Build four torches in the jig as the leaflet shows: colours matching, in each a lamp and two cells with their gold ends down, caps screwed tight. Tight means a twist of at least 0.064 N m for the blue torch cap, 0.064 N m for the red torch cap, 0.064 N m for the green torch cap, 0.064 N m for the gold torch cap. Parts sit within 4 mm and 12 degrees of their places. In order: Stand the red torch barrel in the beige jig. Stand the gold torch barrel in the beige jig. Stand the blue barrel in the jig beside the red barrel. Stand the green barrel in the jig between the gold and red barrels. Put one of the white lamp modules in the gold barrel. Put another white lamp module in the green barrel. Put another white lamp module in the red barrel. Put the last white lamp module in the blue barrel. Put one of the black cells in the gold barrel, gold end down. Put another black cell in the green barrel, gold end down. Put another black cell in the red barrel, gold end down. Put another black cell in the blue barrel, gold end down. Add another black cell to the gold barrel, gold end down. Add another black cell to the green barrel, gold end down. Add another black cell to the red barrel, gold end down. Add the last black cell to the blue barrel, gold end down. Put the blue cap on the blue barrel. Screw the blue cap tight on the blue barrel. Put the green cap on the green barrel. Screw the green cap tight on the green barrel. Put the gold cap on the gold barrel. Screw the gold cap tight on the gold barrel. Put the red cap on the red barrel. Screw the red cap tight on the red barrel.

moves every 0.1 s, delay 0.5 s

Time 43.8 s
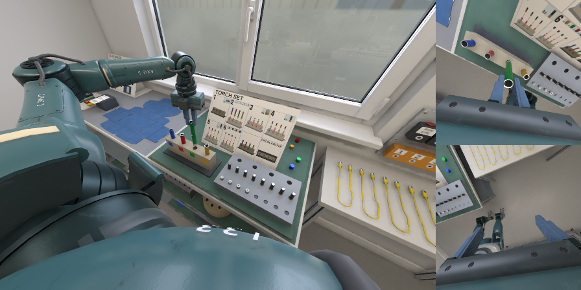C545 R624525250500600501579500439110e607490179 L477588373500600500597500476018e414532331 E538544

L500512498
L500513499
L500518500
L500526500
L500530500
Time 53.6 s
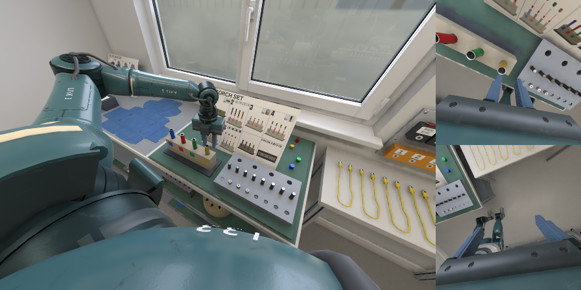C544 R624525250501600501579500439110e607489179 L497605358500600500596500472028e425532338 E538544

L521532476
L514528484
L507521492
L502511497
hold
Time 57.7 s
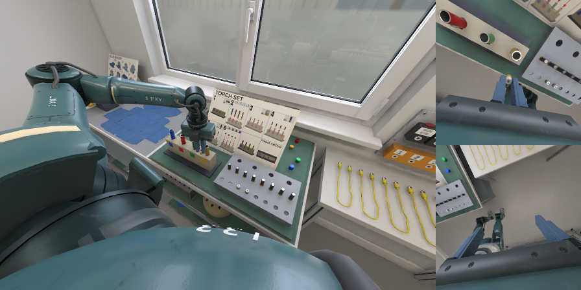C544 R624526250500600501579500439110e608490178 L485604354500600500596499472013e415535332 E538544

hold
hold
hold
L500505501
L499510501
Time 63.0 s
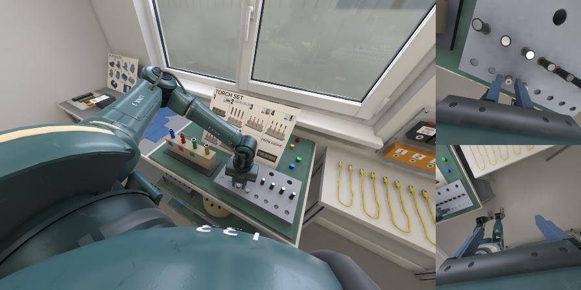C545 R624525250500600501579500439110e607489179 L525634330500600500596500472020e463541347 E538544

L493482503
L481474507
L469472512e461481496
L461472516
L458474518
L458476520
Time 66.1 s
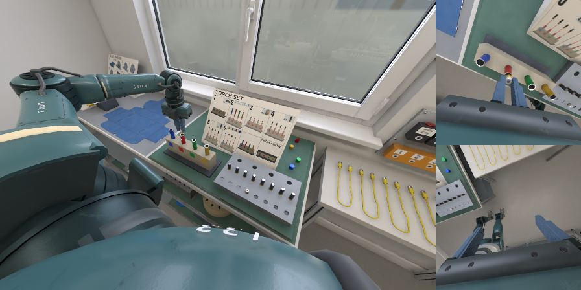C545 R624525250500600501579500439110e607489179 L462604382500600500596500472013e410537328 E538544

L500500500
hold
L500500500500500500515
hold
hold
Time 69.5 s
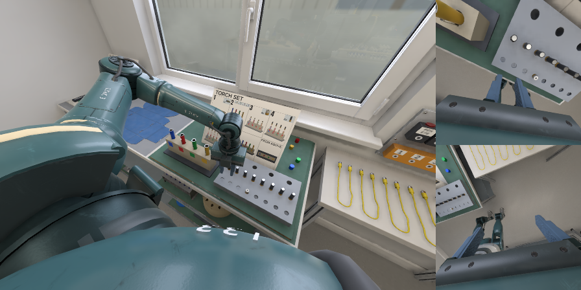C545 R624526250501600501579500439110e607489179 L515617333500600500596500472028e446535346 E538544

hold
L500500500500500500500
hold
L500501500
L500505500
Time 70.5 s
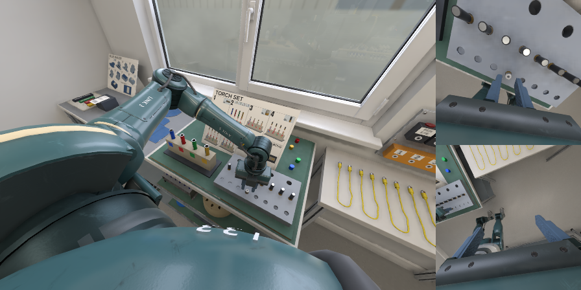C545 R624526250500600501579500439110e607490178 L534630325500600500596500472028e470542347 E538544

hold
L500500500500500500481
hold
hold
hold
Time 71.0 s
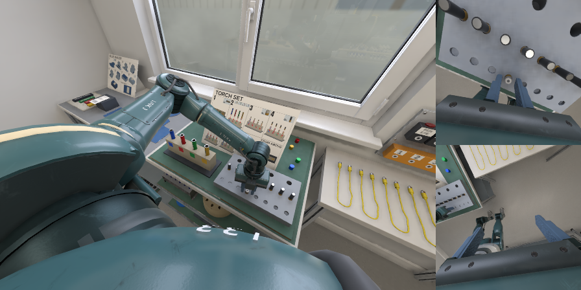C545 R624526250500600501579500439110e607490178 L534635325500600500596500472028e471545347 E538544

hold
hold
L500500500500500500496
hold
hold
hold
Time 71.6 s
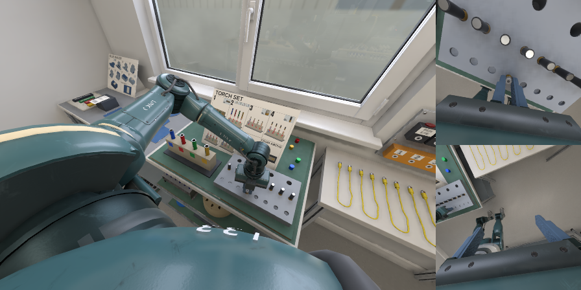C545 R624526250500600501579500439110e607490178 L534635325500600500596500472013e471545347 E538544

hold
L497491501
L492482504
L479476510
L466475515
L458476518
L456478520e447485494
L455480521e447486490
L456481522e446491486
L456481524
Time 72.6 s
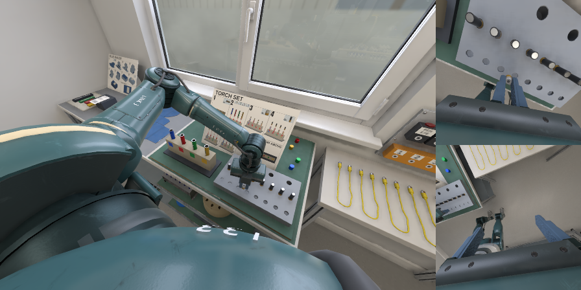C545 R624526250500600501579500439110e607490178 L525626328500600500596500472013e460539347 E538544

L456483525
L457483527
L458484529
L460484531
L461485533
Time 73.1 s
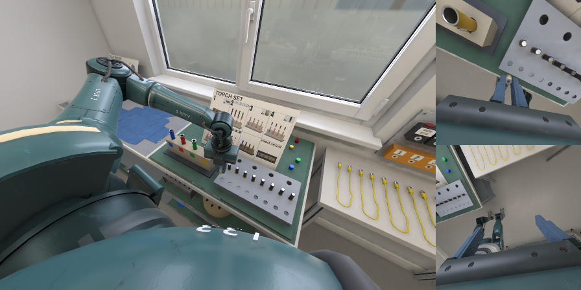C545 R624526250500600501579500439110e608490178 L502616340500600500596500472013e431535341 E538544

L461486534
L462487536
L463488538
L464489538
L465490540
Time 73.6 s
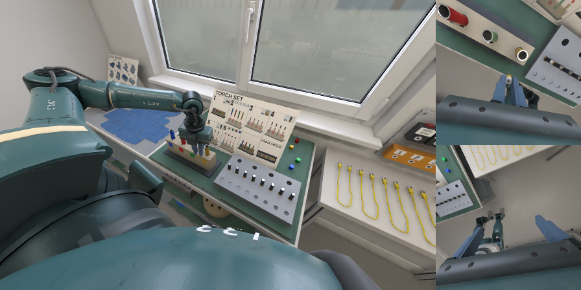C545 R624526250500600501579500439110e608490178 L480607355500600500596500472013e411537329 E538544

L466492540
L467496540
L470500538
L479506529
L487510517
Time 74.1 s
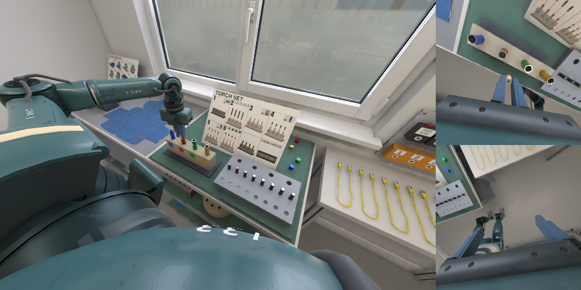C545 R624526250500600501579500439110e608490178 L460601374500600500596500472013e405539323 E538544

L495508507
hold
hold
L500500500
L500501501
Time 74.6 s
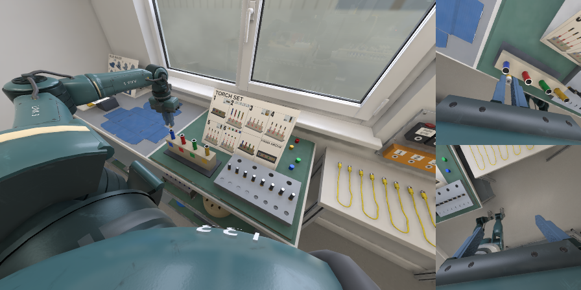C545 R624526250500600501579500439110e608490178 L447602390500600500596500472013e408539326 E538544

L500505500
L500509499
L499511499
L499510500
L500510500
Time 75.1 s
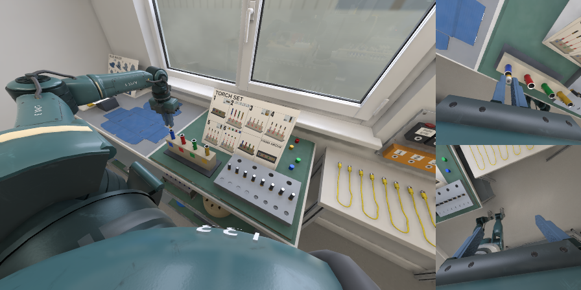C545 R624526250500600501579500439110e608490178 L447602391500600500596500472013e408539326 E538544

L501508500
L500505500
hold
hold
L500500500
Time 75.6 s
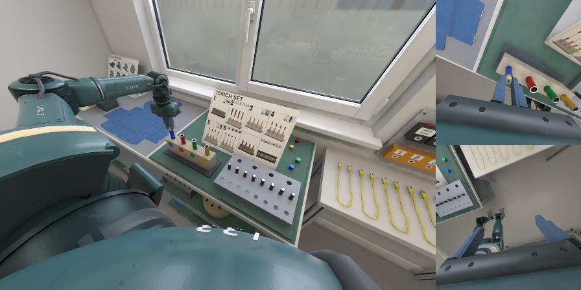C545 R624526250500600501579500439110e608490178 L446607391500600500596500472013e409539327 E538544

L500500500500500500515
hold
hold
hold
hold
hold
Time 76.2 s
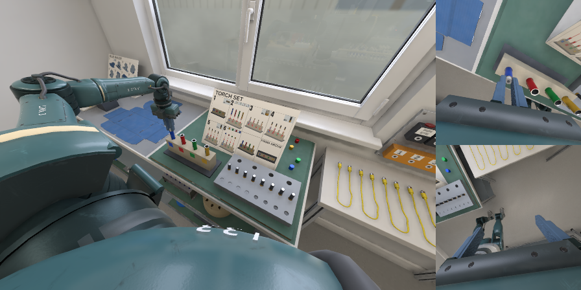C545 R624526250500600501579500439110e608490178 L446609391500600500596500472013e409539327 E538544

hold
L510497501
L522494503
L538494504
L549497504
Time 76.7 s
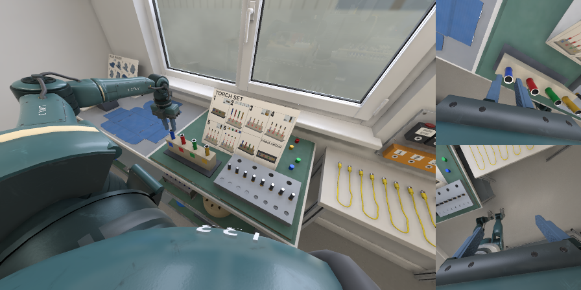C545 R624526250500600501579500439110e608490178 L446609391500600500596500472028e409539327 E538544

L556500502
L557502499
L556504494e532495517
L554506488e531495515
L552507480
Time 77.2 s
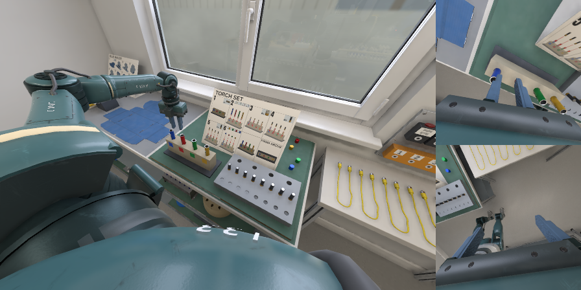C545 R624526250501600501579500439110e608490178 L460607392500600500596500472028e416538333 E538544

L548509473
L544510466
L539511461
L535512458
L531514455e515500504
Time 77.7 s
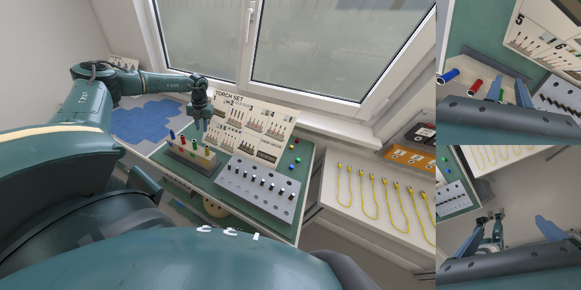C545 R624526250501600501579500439110e608490178 L489609388500600500596500472028e433536342 E538544

L527518455e516500504
L523520458
L516520470
L509518482
L503511493
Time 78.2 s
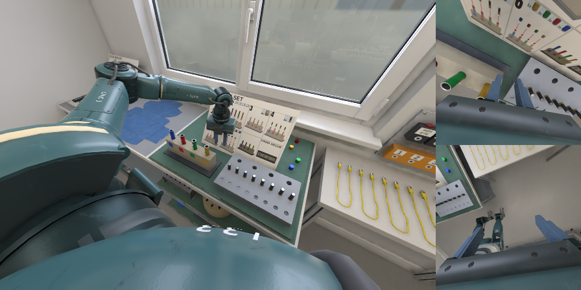C545 R624526250500600501579500439110e608490178 L510616367500600500596500472028e442537345 E538544

hold
hold
hold
hold
L499506501
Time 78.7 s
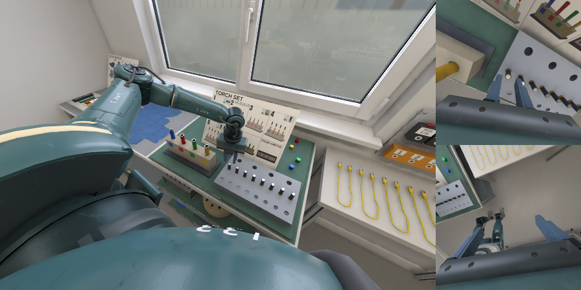C545 R624526250500600501579500439110e607490178 L517624354500600500596500472028e449540346 E538544

L499512501
L499515500
L499512500
L499507500
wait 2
L500500500500500500481
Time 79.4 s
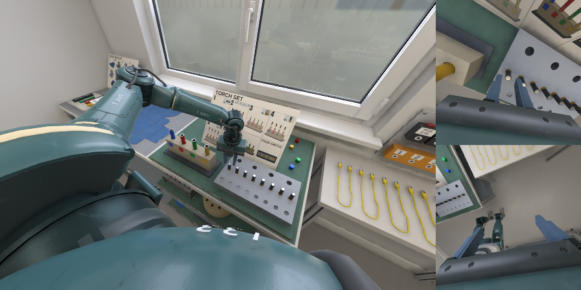C545 R624526250500600501579500439110e607490178 L517628354500600500596500472028e449541346 E538544

hold
hold
hold
hold
hold
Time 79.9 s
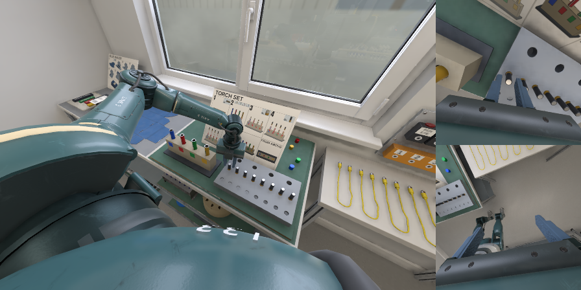C545 R624526250500600501579500439110e607490178 L517630354500600500596500472028e450542346 E538544

L500500500500500500495
L500500500500500500504
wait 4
L500490500
L500478500
L499463501
L496454502
L489449505
L483450507e477481493
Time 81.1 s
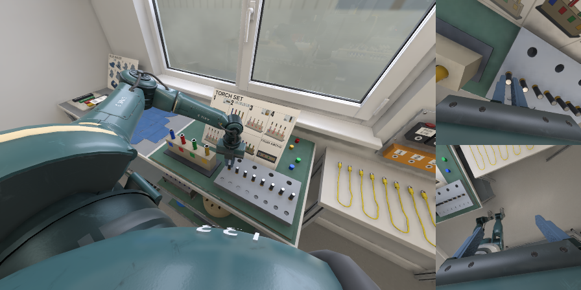C545 R624526250500600501579500439110e607490178 L517630354500600500596500472013e449542346 E538544

L475455510e471483490
L468462512
L460473515
L458484516
L467498512
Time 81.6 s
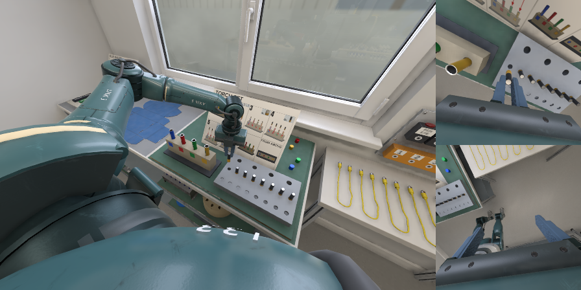C545 R624526250500600501579500439110e607490178 L513608355500600500596500472013e440533344 E538544

L480506508
L491506504
hold
hold
hold
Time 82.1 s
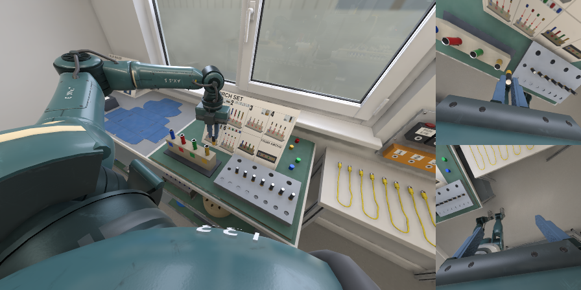C545 R624526250500600501579500439110e608490178 L495593362500600500596500472013e423532337 E538544

L501506500499500501500
L501511500
L500513500499500501500
L500512499
L500515499
L500520500
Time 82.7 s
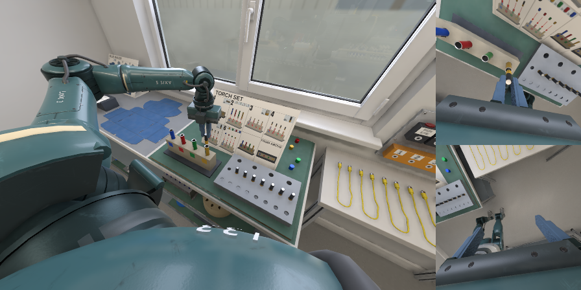C545 R624526250500600501579500439110e608490178 L491595363500600500596500472013e422533336 E538544

L500520500
L500517500
L500510500
hold
hold
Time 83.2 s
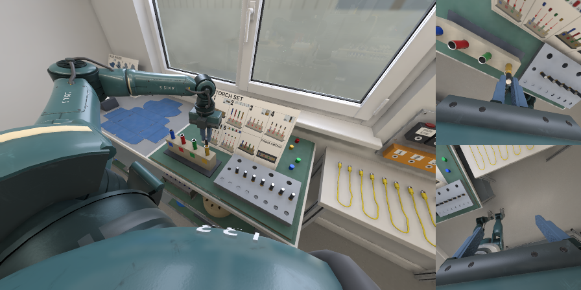C544 R624526250500600501579500439110e608490178 L492603363498600499596501472013e424535337 E538544

hold
L500499500500500500515
hold
hold
hold
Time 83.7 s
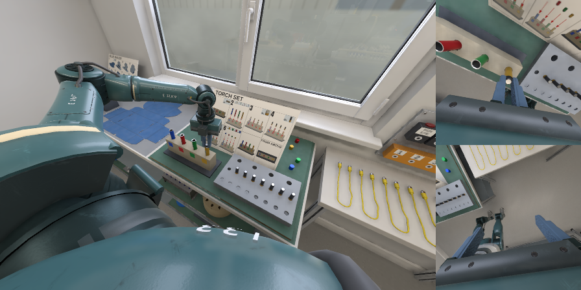C545 R624526250500600501579500439110e607490178 L492609363498600499596501472013e424536338 E538544

hold
hold
hold
L507494497e504495502
L516490493e511491505
L530495487
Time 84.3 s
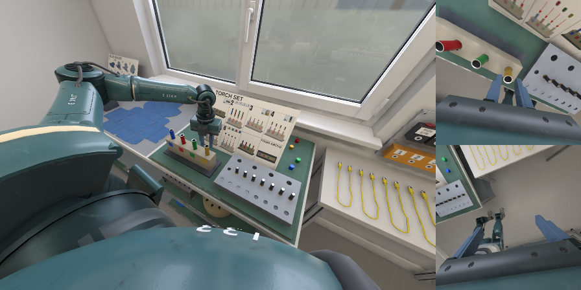C545 R624526250500600501579500439110e607490178 L492609363498600499596501472028e424536338 E538544

L542506481
L548515479500500499500
L547522479501500499500
L543528481
L538531483
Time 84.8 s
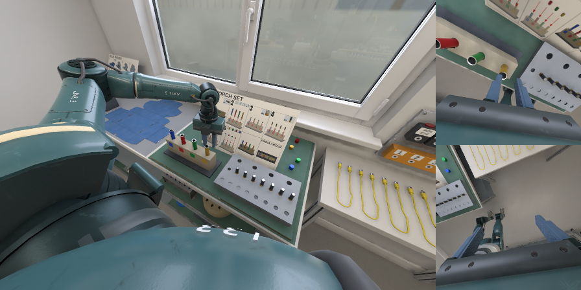C544 R624526250501600501579500439110e608489178 L496606362499600499596501472028e426534339 E538544

L526528488500500499500
L514522493
L505512498
hold
hold
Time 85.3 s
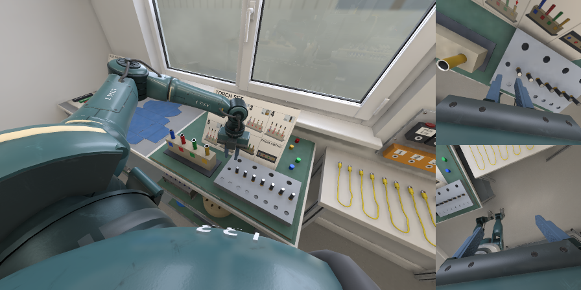C544 R624526250501600501579500439110e607490179 L520616351499600500596501472028e447536346 E538544

hold
L500500500
L500501500
L500507500
L500512500e502503500
L500515500e505504500
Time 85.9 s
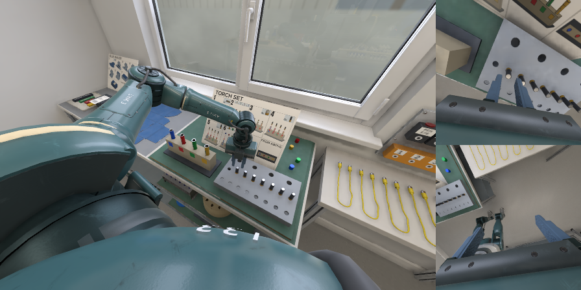C545 R624526250500600501579500439110e607490179 L525624349500600500596500472028e456540347 E538544

L499513500e502504500
L499509500e501504500
L500503500e500501500
hold
L500500500500500500481
L500500500
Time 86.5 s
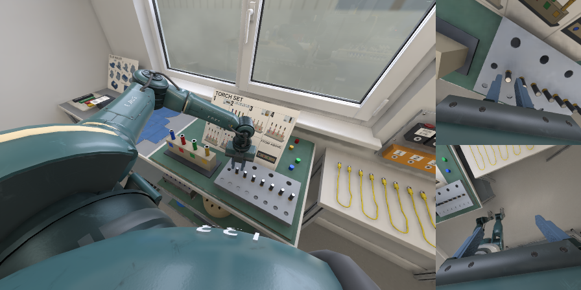C545 R624527250501600501579500439110e608490178 L525630349500600499596500472028e457542347 E538544

hold
hold
hold
hold
L500500500500500499495
